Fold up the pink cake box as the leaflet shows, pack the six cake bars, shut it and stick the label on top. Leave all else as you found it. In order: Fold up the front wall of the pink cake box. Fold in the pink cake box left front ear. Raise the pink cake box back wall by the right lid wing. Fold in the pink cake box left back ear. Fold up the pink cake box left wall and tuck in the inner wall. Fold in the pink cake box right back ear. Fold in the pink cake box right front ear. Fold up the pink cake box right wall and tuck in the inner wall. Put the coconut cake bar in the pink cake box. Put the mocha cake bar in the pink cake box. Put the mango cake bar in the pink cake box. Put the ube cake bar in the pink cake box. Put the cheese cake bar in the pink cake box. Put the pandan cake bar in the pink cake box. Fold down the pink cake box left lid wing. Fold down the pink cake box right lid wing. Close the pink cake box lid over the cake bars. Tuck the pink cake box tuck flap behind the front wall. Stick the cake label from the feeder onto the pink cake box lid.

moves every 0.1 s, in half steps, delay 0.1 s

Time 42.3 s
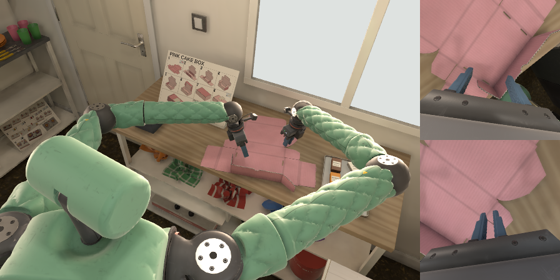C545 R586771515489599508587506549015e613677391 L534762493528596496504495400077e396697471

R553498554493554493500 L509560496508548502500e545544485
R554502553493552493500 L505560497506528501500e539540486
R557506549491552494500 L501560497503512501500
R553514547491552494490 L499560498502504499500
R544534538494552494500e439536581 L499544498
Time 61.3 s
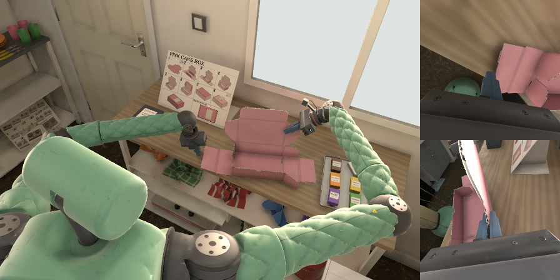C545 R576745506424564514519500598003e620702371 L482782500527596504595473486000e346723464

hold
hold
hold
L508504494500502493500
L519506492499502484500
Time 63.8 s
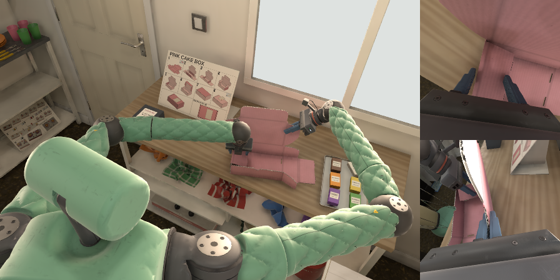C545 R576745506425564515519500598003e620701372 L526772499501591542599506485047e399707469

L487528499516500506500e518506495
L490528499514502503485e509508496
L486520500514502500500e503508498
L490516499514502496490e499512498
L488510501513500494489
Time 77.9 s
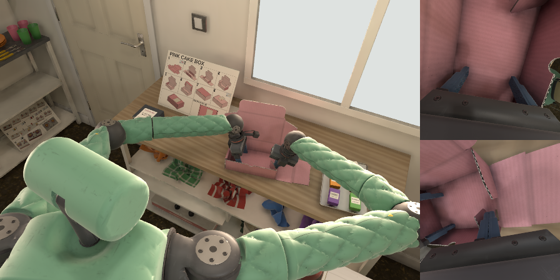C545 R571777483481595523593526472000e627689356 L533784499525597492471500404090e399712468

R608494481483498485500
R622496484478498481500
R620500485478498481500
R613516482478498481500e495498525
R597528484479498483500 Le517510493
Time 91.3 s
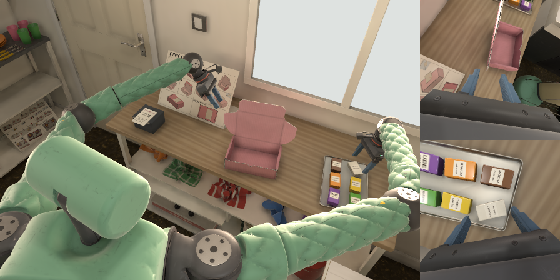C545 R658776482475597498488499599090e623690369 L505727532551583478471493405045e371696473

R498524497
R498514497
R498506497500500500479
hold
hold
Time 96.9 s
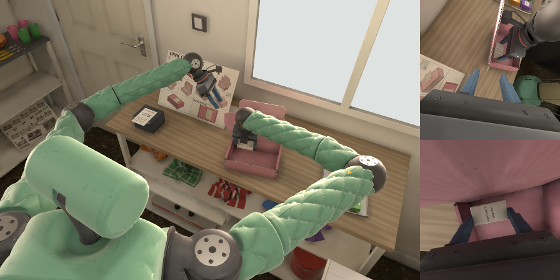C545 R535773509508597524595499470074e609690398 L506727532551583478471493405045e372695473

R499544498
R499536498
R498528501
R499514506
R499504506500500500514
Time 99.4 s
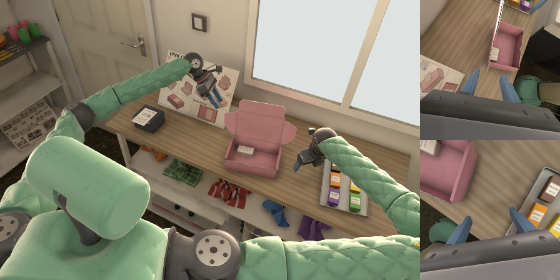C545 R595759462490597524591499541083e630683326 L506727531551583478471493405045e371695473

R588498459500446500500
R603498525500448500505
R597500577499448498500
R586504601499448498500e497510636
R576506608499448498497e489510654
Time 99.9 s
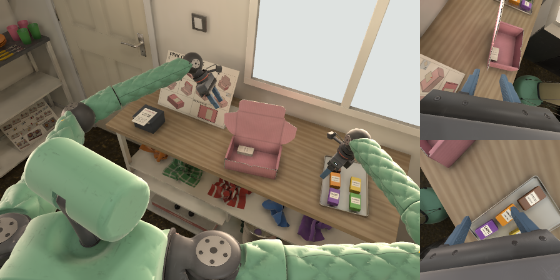C545 R622761471479597515558500582088e630683334 L506728532551583478471493405045e372695473

R576512603501450497500e480514655
R571544578501458497500e475528639
R565568550502470499500e474532616
R542554523501484497500
R514518507
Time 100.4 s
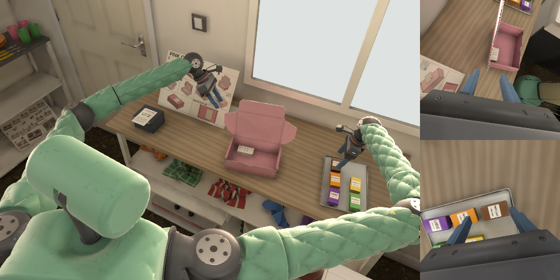C545 R638772486475596509533500594085e626687360 L506727532551583478470493405045e371695473

hold
hold
hold
hold
hold
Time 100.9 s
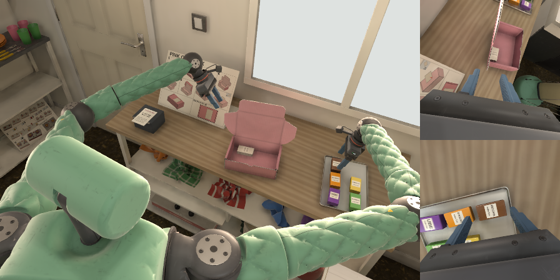C545 R637772487476597509533499595085e626687360 L505727532551583478471493405045e371695473

hold
hold
hold
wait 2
R498492497
hold
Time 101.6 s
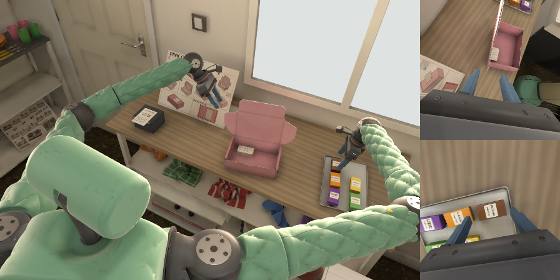C545 R638772487476597509533499595085e626687360 L506727532551583478471493405045e371695473

hold
hold
R496516498500498500503
R493534497
R493536497500498500500
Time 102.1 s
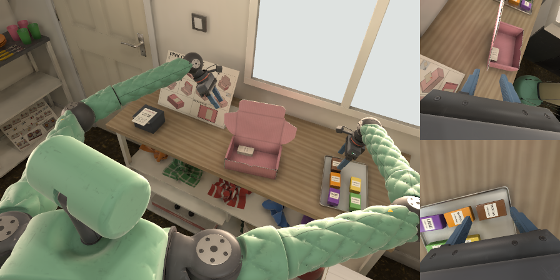C545 R637775486476597508532500595088e625689361 L506727531551583478471493405045e371695473

R496526498500500500495
R497514499
R497514499502500499480
hold
hold
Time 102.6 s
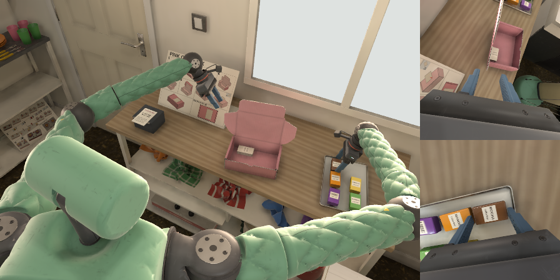C545 R637779486476597507532501595074e625690362 L505727531551583478471493405045e372695473

hold
R498510501
R497496499
R492474498
R472432487e506482487
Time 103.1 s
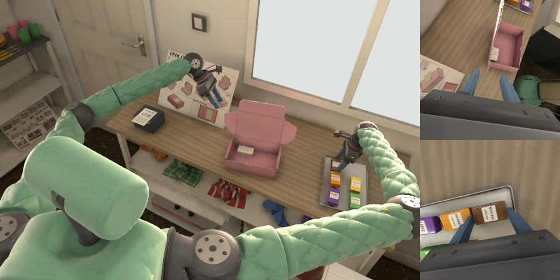C545 R637778487476597508531500595074e625690361 L506728532551583478471493405045e372695473

R450398471502502499500e509470467
R436406437500518500500
R431436407499534503500
R434462390499542503500
R434474386499546503500
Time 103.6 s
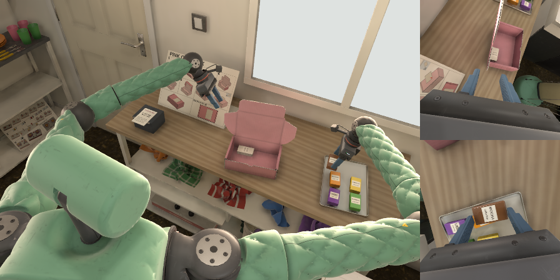C545 R622759469479597514551498586074e630683335 L505727531551583478470493405045e371695473

R434480390499548503500
R428478392498548501500
R418474398498548501500e493496411
R410474418498548501500e492500433 L496496498
R409480479499548503500
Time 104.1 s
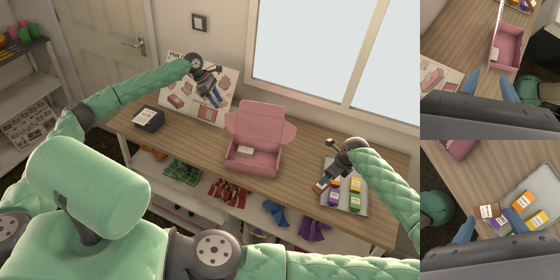C545 R602754443487597522583498556069e629681306 L505727531551583478471493405045e371696473

R417488548499546503500
R438504599498548501500
R466514623498548501500e508512646
R481516628500548500500e501506650
R480512621502548499500
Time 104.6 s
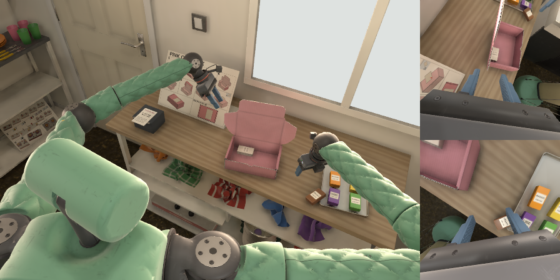C545 R590756464495597525598500520069e630682333 L506728532551583478470493405045e372695473

R460508613502546499500
R436506605500546500500
R413506589500546500500
R395506577502542499500e463510635
R386506566502526499500e459508626
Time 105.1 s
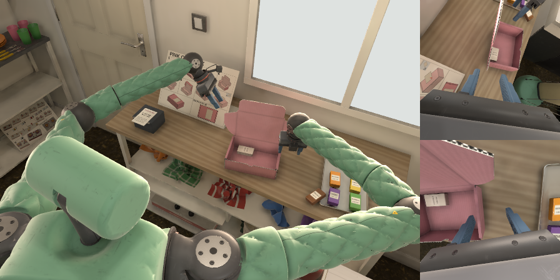C545 R571760494507597524597500474069e623685368 L506727532551583478470493405045e371695473

R395504555e458512610
R430502532e469510576
R474498508
hold
hold
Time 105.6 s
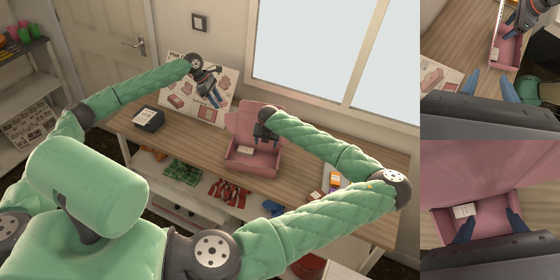C545 R556761502508597524595499470069e618686381 L506727532551583478470493405045e372695473

R538490467501492497504
R577486435501482494508
R592484415500470493500
R588488408501458490504
R577494406501452490500e526490394
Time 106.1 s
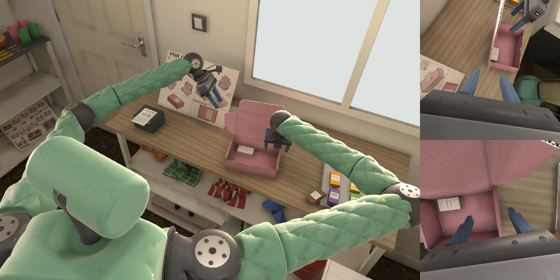C545 R574758486508596526599495491081e626685358 L506727531551583478471493405045e371695473

R572500402502452489504
R563500400502452489500
R558506396499452488503
R559512394499452488500
R558522396501456490504
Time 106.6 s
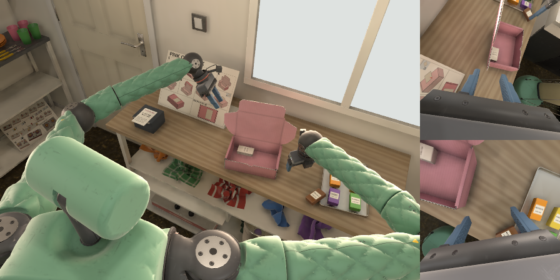C545 R591760459505595530593485534088e630683324 L506727532551583478471493405045e372695473

R554544404502464492500
R542560422501476494500
R522542454499488496500
R506514484
hold
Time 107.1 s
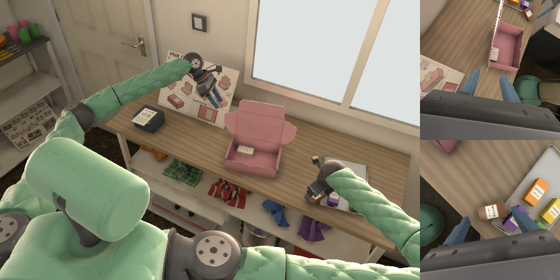C545 R601771443503595532583480552092e629681307 L506727531551583478471493405045e372695473

hold
R504516507483502499500
R510536515468504499500
R507542514476502499500
R505534504
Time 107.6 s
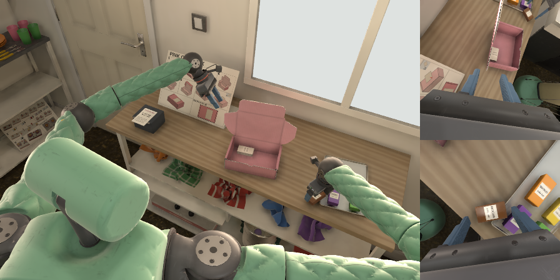C545 R603776445504598519584487553092e630683318 L506727531551583478471493405045e372695473

R502522496
R501510494500502500476
R499502496
hold
hold
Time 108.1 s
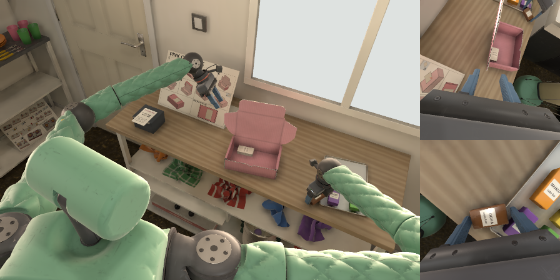C545 R604781445504598517584488552075e630683319 L505727531551583478471493405045e372695473

R497494499
R497480499
R493460504500500500493
R478430522503508501504
R461412545504518502500
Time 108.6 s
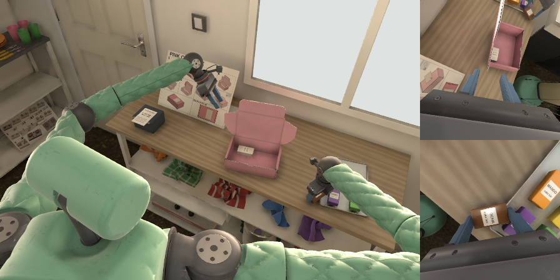C545 R603776447504598517585488552074e630683319 L506727532551583478471493405045e372695473

R447422571503530505500
R439442593504540507500e500504608
R439462603507546507500e495502623
R437472607507548507500
R428480601507548507500
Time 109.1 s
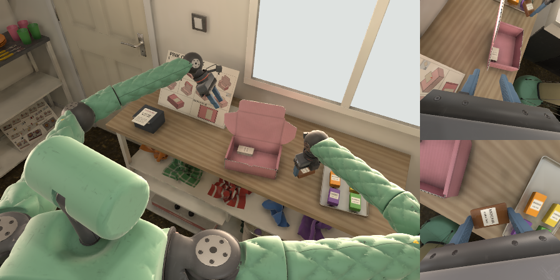C545 R589761469505598520597491521074e629683343 L506727532551583478471493405045e372695473

R418484593507548507500
R409494587509548506500
R407502584509546506500e467510623
R405508580506536506500e459510626
R410506577505524504500e456510618
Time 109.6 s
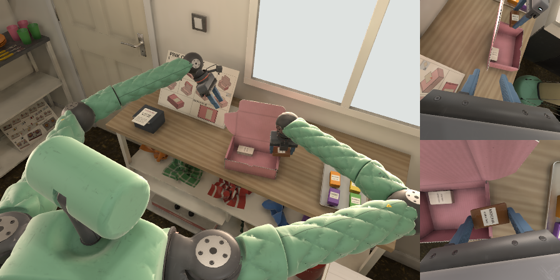C545 R567760493508597523597497478074e622685372 L506727532551583478470493405045e372695473

R440506547504512502500e469514576
R478498517
hold
hold
hold
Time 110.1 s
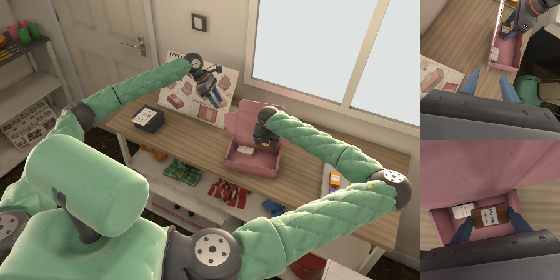C545 R557761502508597525595500470074e619686380 L506727531551583478470493405045e371695473

R497496499
hold
R497498499
hold
R499496498
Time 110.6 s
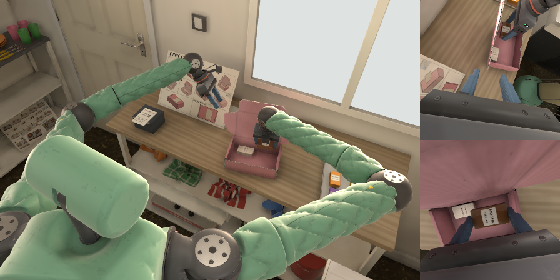C545 R557761502508597524595499470074e618686381 L505727532551583478471493405045e372695473

hold
hold
R499520503
R501542509
R503552512
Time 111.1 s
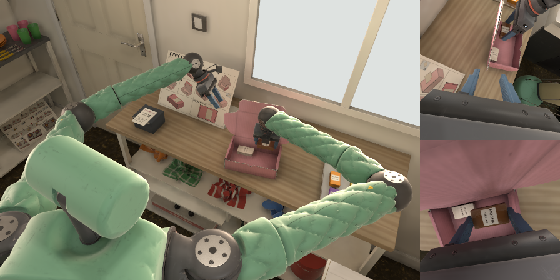C545 R557766503508597524595500470074e618688382 L506727532551583478471493405045e372695473

R503552512
R500548507
R498546501500500500500e486518526
R497536499
R498526501
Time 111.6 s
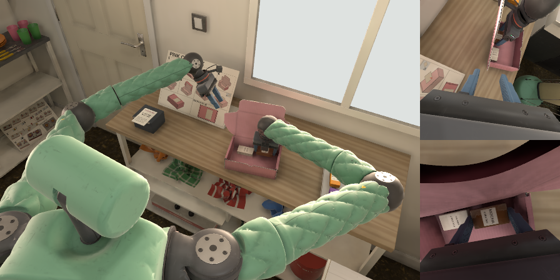C545 R558780505508597524595500470074e616692385 L506727532551583478470493405045e372695473

R501514504
R502506506500500500514
R499500503500500500507
hold
hold
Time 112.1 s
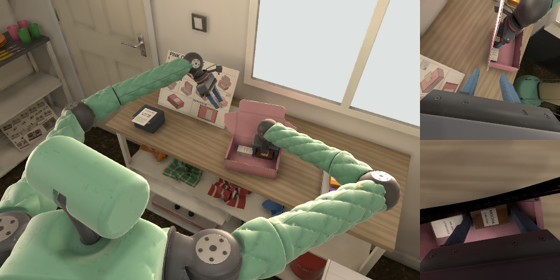C545 R558782506508597524595500470088e615693386 L506727532551583478471493405045e372695473

hold
hold
R499492498
R498474497
R496450493
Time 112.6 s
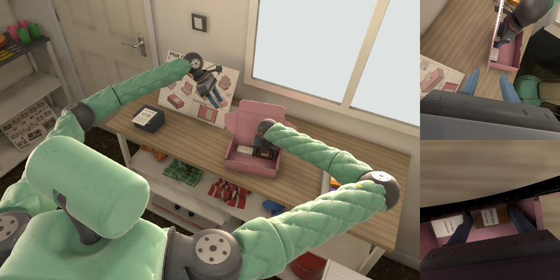C545 R558779506508597524595500470081e616693386 L506727532551583478471493405045e372695473

R492424481
R495408467e509474484
R515410454e517472465
R541424446500496500500e524474446
R569454445500484500500
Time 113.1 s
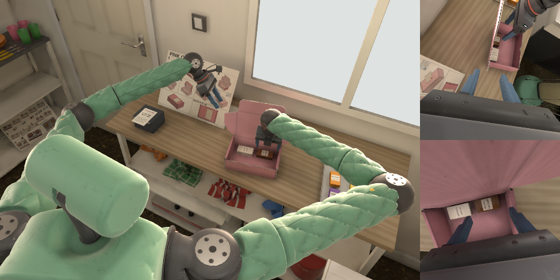C545 R562760497508597525596500471081e621685374 L506727531551583478470493405045e372695473

R584478449500466500504
R592496454497448499500
R595502456499436498500
R594500457500430500497
R595496456500428500500
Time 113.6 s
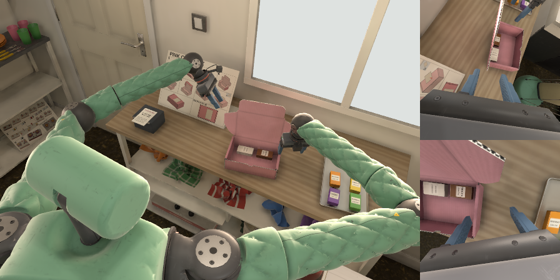C545 R589758484494597525597500525085e628684351 L506727532551583478471493405045e372695473

R593496455500430500500
R594500454500430500500
R595502456502428499500e504496481
R594506457502428499500
R590512459502428499500
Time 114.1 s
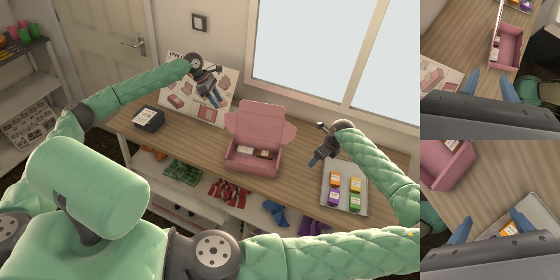C545 R612760474481597518567499574082e630683339 L506727531551583478471493405045e372695473

R586526460499430498504
R567550467499444498500
R553566475500458500500
R528548484502476499500
R510514493
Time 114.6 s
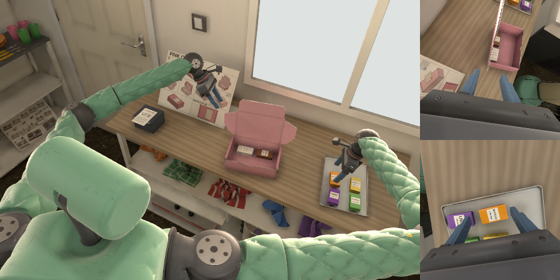C545 R629773467475596508527499596086e629686339 L506727532551583478471493405045e371695473

hold
hold
R496496498499500498503
hold
hold
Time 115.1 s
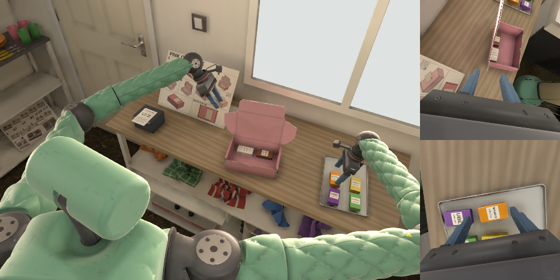C545 R629772466476597507527499596089e629686340 L506727531551583478471493405045e371695473

R499496498500502500495
hold
hold
hold
hold
R501504502
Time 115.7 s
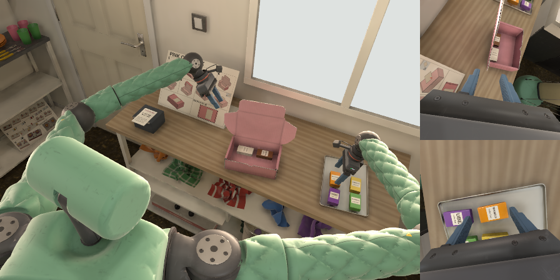C545 R629772466476597508527499596084e629686340 L506727532551583478471493405045e371695473

R505512504
R504522502
R500528500
R497530499
R497524499
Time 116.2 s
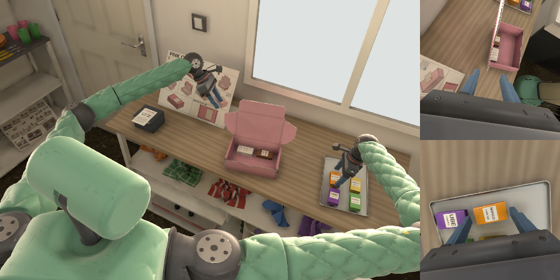C545 R630780468476597508527499596084e629688342 L506727532551583478471493405045e371695473

R499514498
R499506498500500500483
R499502498
hold
hold
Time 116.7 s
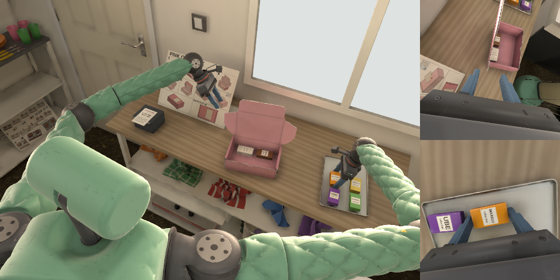C545 R630782468476597507527499596074e629688343 L506727532551583478471493405045e371695473

R498492497
R498478497e498496518
R495456496
R479424483500500500504
R460406462500502500500
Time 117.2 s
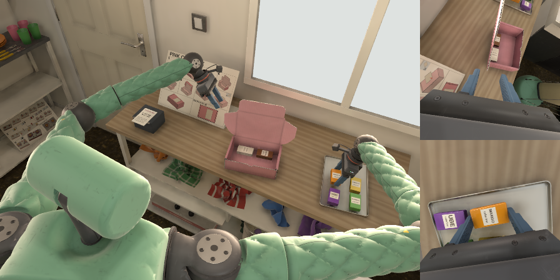C545 R629775466476597507527499596074e629686340 L506727532551583478470493405045e371695473

R447420427500518500500
R440454396500534500500
R432480387501544502500
R420490397499548503500
R398488441499550503500
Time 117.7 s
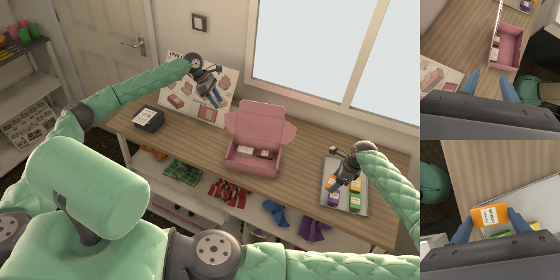C545 R610763441480597516559499581074e629680310 L505727531551583478471493405045e371695473

R386484494498548501500
R397484551498548501500
R420484594498550501500
R455484616501548502500
R475486625501548502500e502516633
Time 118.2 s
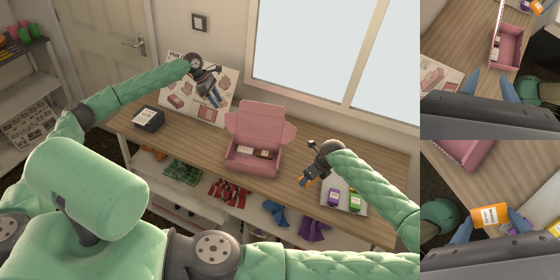C545 R591760457488597522586500551074e630683324 L506728532551583478471493405045e372695473

R474488628502550499500e495510640
R458488621501550497500
R429494603502550499500
R403498581502550499500
R386502559502548499500
